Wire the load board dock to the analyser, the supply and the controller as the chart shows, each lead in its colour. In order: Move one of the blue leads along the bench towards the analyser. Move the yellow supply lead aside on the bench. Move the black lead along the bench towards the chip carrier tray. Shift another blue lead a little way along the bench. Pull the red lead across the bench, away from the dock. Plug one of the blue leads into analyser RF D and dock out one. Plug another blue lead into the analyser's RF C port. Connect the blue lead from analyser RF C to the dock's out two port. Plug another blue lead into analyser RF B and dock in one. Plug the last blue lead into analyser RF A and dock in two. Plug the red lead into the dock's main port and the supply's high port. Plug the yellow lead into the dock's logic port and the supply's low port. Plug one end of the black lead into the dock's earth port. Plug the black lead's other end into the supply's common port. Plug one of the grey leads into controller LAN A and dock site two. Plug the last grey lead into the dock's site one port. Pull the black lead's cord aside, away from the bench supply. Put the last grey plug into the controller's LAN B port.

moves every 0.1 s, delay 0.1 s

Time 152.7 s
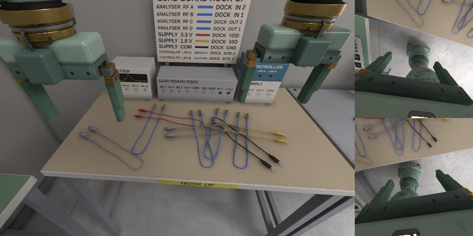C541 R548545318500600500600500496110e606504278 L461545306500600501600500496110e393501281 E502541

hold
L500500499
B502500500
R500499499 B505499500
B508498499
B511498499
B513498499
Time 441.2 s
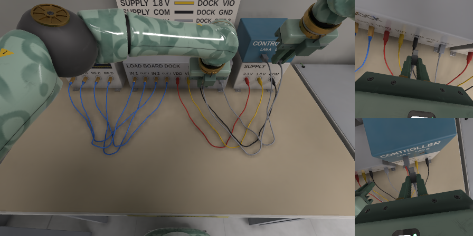C553 R576571358500592540600501499015e616542281 L524596358500592540600500499015e456530306 E500554

B508480500
B504491500
R497498499501500499500
hold
hold
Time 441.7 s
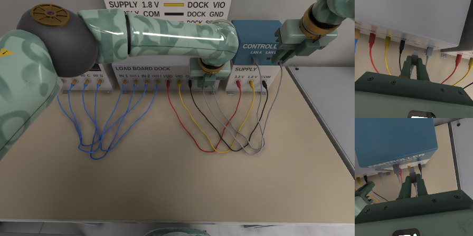C553 R576571358501591541600500499015e619542282 L524596358501592540600500499015e459530307 E500554

hold
hold
hold
R499505501499500500500 L500505501
R499511504498500500500 L500511503
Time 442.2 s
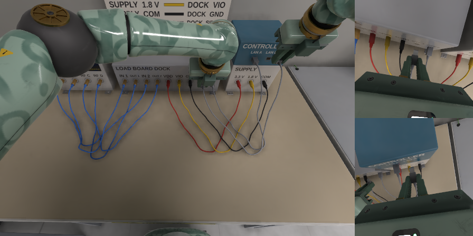C553 R576571358501591541600500499015e619542282 L524596358501592540600500499015e458530307 E500554

R499515506497500500500 L500515505501501500500
R498514506497500500500 L500513506
R498508506 L500508506
R499503507 L500502507
R500500508 L500500508
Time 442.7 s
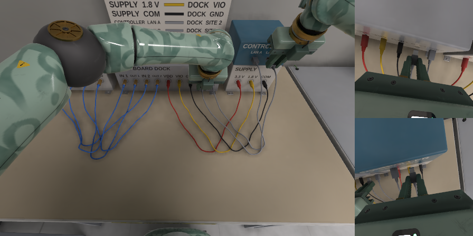C553 R575577361501593537600500499015e616545284 L524602361501591541600500498015e460535307 E500554

R500499509 L500500510
R500499510 L500499510
R500499513 L499499511
R500499515 L499499512
R500500517 L500499513
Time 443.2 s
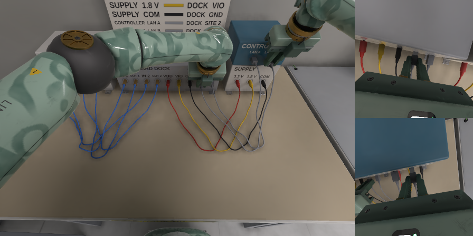C553 R575577365500594534600500500015e613545289 L524602367501592540600500498015e463538308 E500554

R501500518 L500499511
R500500517 L500499510
R500500513 L500499506
R500501509 L500499503
R500501508 L499499502
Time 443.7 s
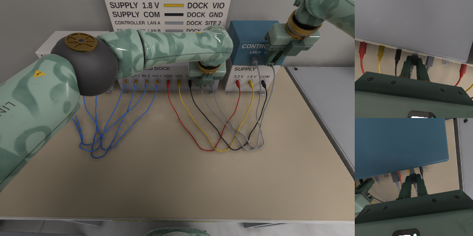C553 R575577365500594534600500499015e612544290 L524602367501592539600500498015e464539307 E500554

L499499503
hold
hold
R500500512 L499499506
R500500514504501500500 L499499508501499501500
R500501518505501500500 L499498511
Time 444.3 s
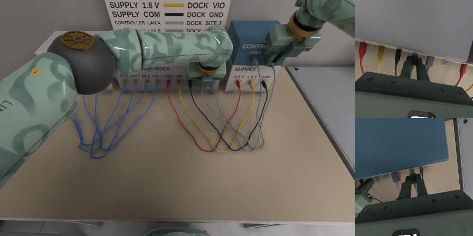C553 R575577365500594535600500499015e613545289 L524602367501592540600500498015e463538307 E500554

R501501522507501500500 L499498514
R502501525 L499498515
R502502525507502500500 L499498514
R501503521 L499499508
R500502504500500500500 L500502503500500500500
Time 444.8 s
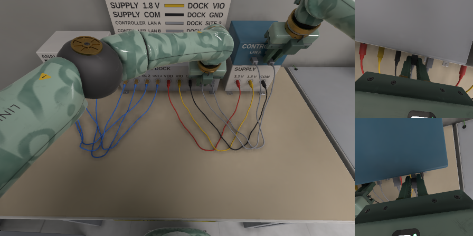C553 R576577369501592538600500499015e612545290 L525602368500592539600500499015e466540306 E500554

hold
hold
hold
hold
R500501502500500500500 L500501502
hold
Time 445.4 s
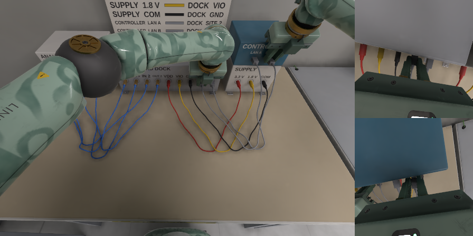C553 R576577368501593537600500498015e612545289 L525602367500592539600501499015e466539306 E500554

hold
hold
hold
R500500501 L500500501
hold
hold
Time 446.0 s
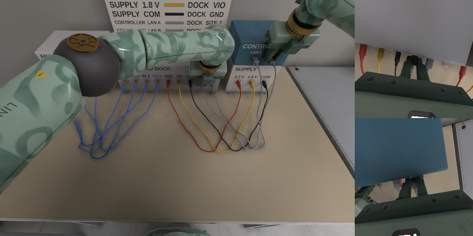C553 R576577368501593537600500498015e612545289 L525602367500592539600501499015e465539306 E500554

hold
R500500500 L500500500
hold
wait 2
R500500500500500500511 L500500500500500500511
hold
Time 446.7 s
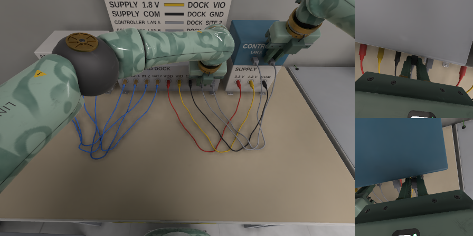C553 R576577368501593537600500498015e612545288 L525602367500592539600501499015e465538306 E500554

hold
hold
hold
hold
hold
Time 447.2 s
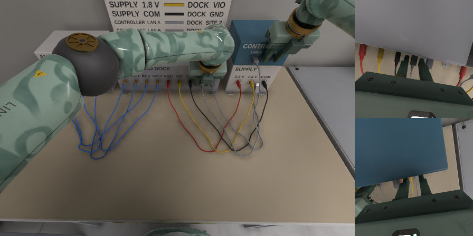C553 R576577368501593537600500498026e612545288 L525602367500592539600501499026e465539305 E500554

L500501501
L500502503
L500502503499500499500
hold
hold
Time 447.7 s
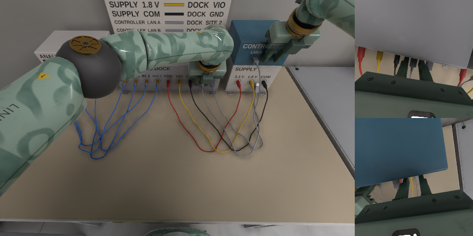C553 R576577368501593537600500498026e612545288 L525603368501592538600500499026e466539305 E500554

hold
L500500500500500500474
hold
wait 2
L500500501
L500500503501500500500
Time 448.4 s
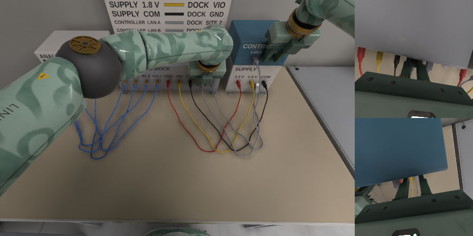C553 R576577368501593537600500498026e612545288 L525603368501592538600500499015e466540305 E500554

L500500505
L499499508502499500500
L499499509
hold
L500499507
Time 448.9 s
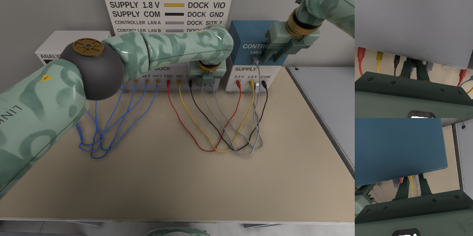C553 R576576368501593537600500498026e612545289 L525603368501592538600500499015e467540305 E500554

L500499501
L499500499
hold
L500499499
hold
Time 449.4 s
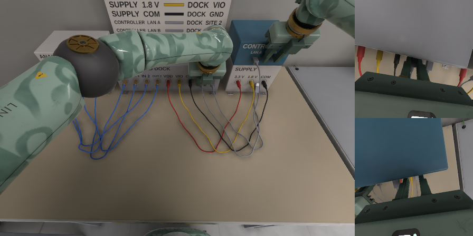C553 R576577367501593537600500498026e612545288 L525603368501592540600499499015e465539305 E500554

hold
R500501498 L500499499500500500511
R500502494
R500502484 L500495497
R501500473501499500500 L499490495
R502500462 L495484491
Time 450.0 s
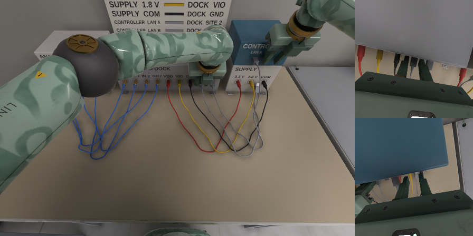C553 R576577366501593537600500498026e614545286 L525603367501592540600500499026e464539305 E500554

R503500454502500501492 L489480487
R503502450502500501500 L477480482
R502504450501499500500 L466482478
R500510453500499500500 L453488475e445475504
R498518457500500500500 L444493473
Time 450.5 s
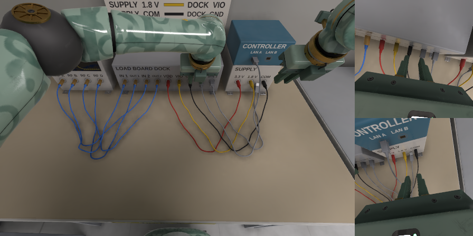C553 R577578344500591541600500499018e627544270 L518594361501591541600499499026e449529309 E500554

R497526465 L440496472
R496531474 L438496471
R495534484 L438497471
R496532492 L439497471
R497525496 L439497471499499501500
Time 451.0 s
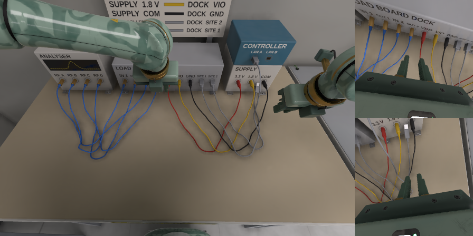C553 R575590326500591541600500499018e632547260 L488590348501591541600499499026e416520305 E500554

R498516497 L438497471
R499507498 L438497471
L438497470
L439496471
L439497471
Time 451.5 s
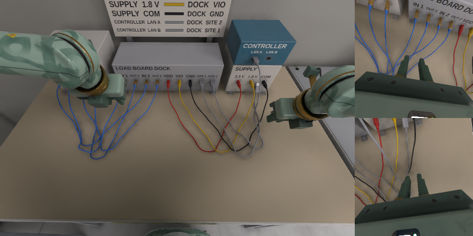C553 R574600325500591541600500500018e632549259 L453588332501591542600500499026e385521287 E500554

L439497471499500500500
L440497471
L440497471
L441497472
L446498475
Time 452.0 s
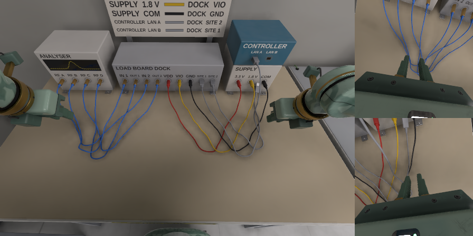C553 R574600325500591541600500500018e632549259 L421586318501591541600499499026e363532251 E500554

L454498479
R500500500 L466498485
L479499490
L489500495
hold
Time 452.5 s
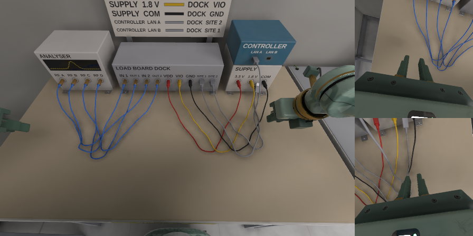C553 R574600325500591541600500500018e632549259 L400585309500591541600500499026e361542225 E500554

L499500500
hold
R500500501
R498500505502500500500
R496500511503500500495
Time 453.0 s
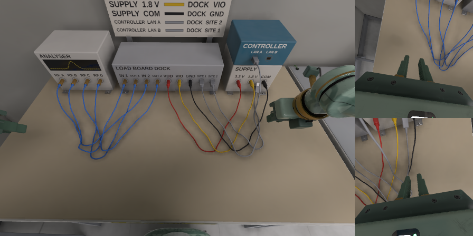C553 R574600325500591541600500500018e631549259 L399585308500591541600500500026e361542224 E500554

R493501519505500500500
R491503525507500500500
R493507523506500500500
R496510519504500500500
R498513513
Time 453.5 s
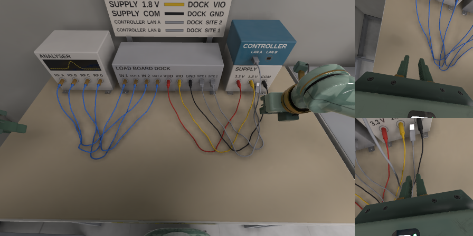C553 R571601335500587549600500500013e628554265 L399585308500591541600501500026e361542224 E500554

R499514510
R502513507
R504510505
R504507503
R503504501
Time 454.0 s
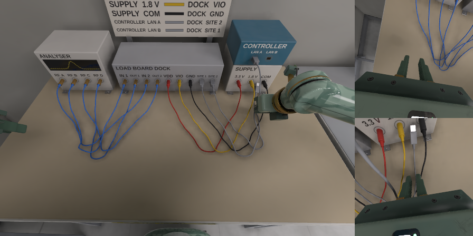C553 R571608340500587550600500500013e626557267 L399585308500591541600501500026e361542224 E500554

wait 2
R500499500
hold
R500499500
R500493498
R499488496500500501500
